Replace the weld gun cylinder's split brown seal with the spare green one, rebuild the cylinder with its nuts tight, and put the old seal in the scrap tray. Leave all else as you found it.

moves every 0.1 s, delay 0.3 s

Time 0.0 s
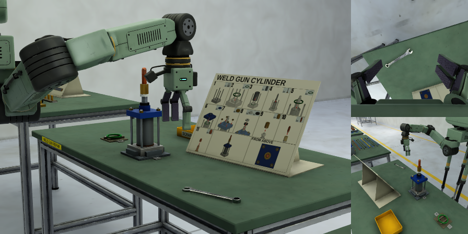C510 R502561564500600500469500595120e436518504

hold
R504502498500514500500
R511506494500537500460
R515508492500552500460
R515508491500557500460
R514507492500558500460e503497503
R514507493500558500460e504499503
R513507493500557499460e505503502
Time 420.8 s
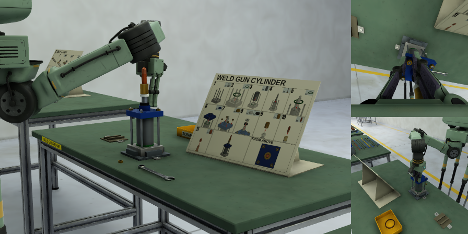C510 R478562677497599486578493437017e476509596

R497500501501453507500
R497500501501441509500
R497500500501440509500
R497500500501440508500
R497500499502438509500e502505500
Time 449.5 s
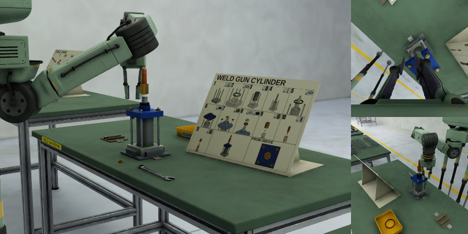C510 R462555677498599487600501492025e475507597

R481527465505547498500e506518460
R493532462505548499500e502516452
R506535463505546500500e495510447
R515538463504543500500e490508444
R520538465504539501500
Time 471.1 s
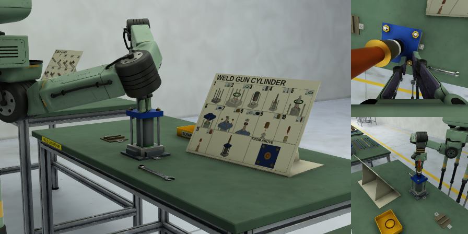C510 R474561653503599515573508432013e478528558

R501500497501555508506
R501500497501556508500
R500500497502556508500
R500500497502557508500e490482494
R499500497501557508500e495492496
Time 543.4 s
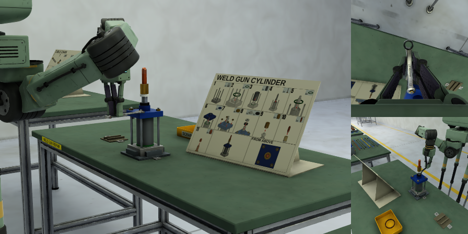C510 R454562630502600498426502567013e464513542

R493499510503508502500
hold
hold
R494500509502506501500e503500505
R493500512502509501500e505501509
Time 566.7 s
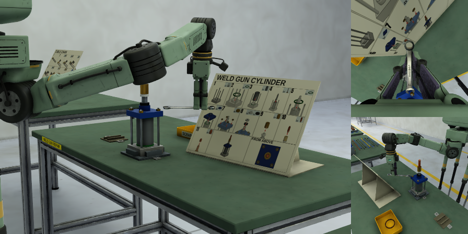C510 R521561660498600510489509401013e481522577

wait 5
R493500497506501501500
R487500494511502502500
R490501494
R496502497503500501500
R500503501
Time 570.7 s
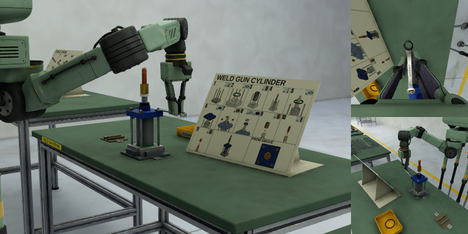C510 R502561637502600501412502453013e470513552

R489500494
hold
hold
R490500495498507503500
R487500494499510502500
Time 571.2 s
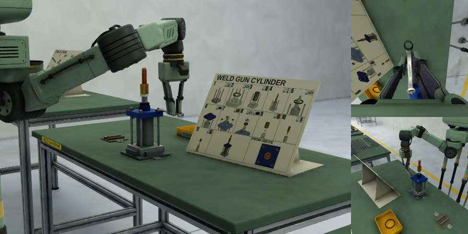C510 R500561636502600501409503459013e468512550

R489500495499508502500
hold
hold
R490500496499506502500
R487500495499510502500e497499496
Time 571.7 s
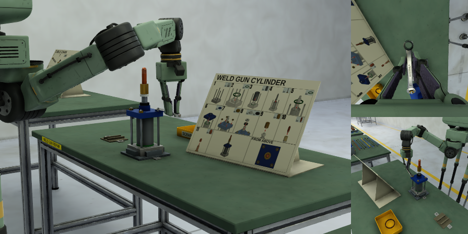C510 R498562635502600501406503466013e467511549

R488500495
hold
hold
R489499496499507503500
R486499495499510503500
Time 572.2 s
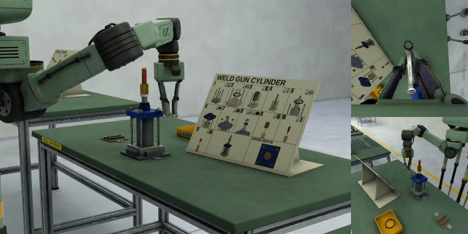C510 R496562634502600501404503472014e467511548

R487499496499508503500
hold
hold
R488500496498504503500
R487500496498506503500
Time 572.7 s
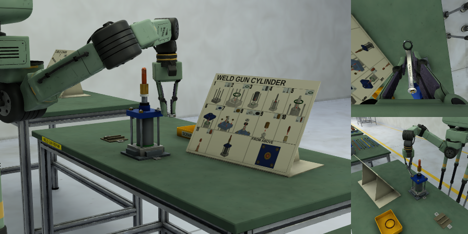C510 R495561634503600501402503479014e465510547

R487500496
R487500496
hold
hold
R493500497498497504500
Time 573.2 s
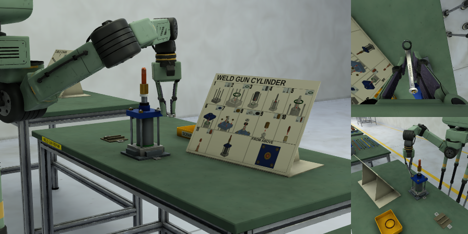C510 R495561634504600501402504483016e465509547

R498500499498492504500
R503500501499489504500
R506500502499490502500
R506500500500494501500
R503500498
hold
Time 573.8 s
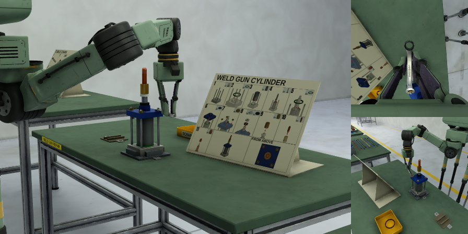C510 R496562634501600500405501470013e467510548

hold
hold
R501499498500499500500
R503499495
R508498486
R513498477500497500500
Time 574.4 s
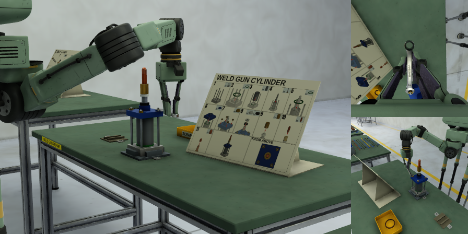C510 R497562634500600500406500467013e467511549

R517504464500494500500
R520511455500492500500
R520517450500491500500e488521469
R519519450499491500500
R519520450499490500500
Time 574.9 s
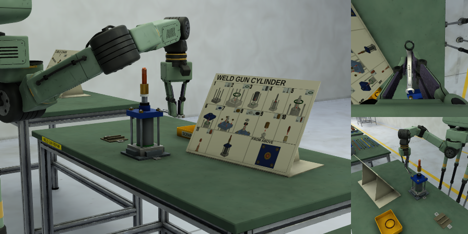C510 R502562624500600500407500463013e465513543

R519520449500490500500
R519520449500490500500
R519519450500490499500
R518519451499490499500
R519520449499490500500
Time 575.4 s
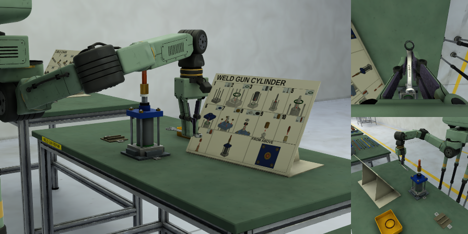C510 R513572597500600500415500447013e457524527

R519520450500490500500
R519521450500490500500
R519522450500490499500
R517523454499491499500
R513525464499493499500
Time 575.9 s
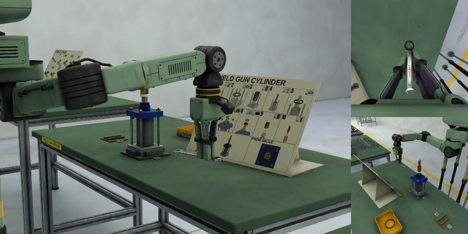C510 R522582571499600500426500432012e450532518

R509526477500495500500
R506524488500497500500e499515498
R502518496e500512499
R500510499e499506499
Re498502499
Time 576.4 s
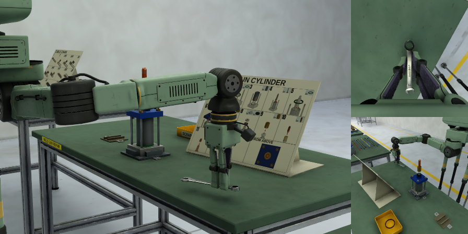C510 R530595550500600500437500422013e447540515

R500500501499500499500
R501500501
hold
R500501500500500500513
hold
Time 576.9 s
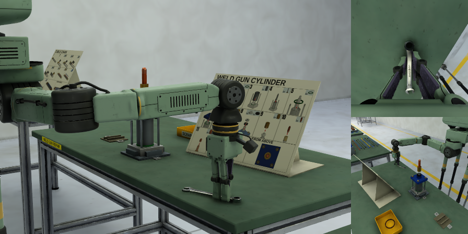C510 R530600549499600500438500422013e447543515

hold
hold
R500498500
R500485500
R500469500
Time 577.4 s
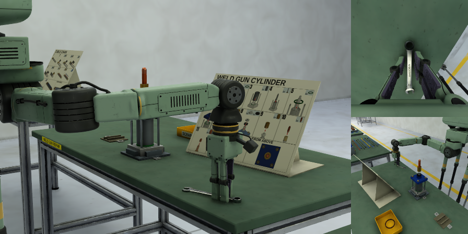C510 R530600549499600500438500421026e447543515

R500455500
R500449500
R500447500
R500451500500500500500
R500469500
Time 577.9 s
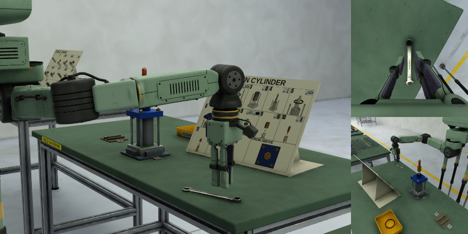C510 R530589549500600500438500422026e447537515

R500490500
hold
hold
hold
hold
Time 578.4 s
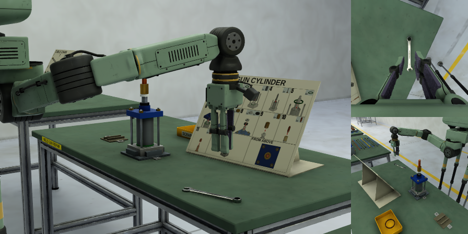C510 R530569549500600500438500422026e447527518

hold
hold
hold
hold
hold
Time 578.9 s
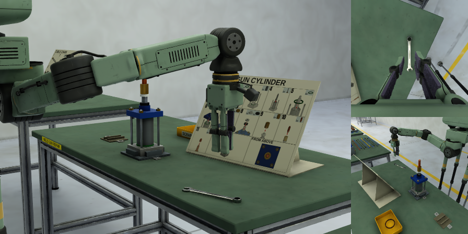C510 R530570549500600500438500422026e447527518

hold
hold
hold
hold
hold
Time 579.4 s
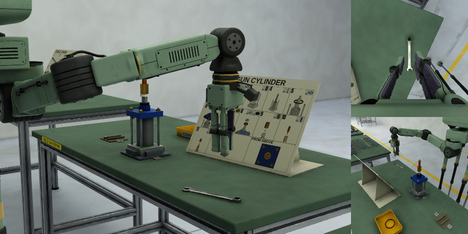C510 R530570549500600500438500422026e447527518

done
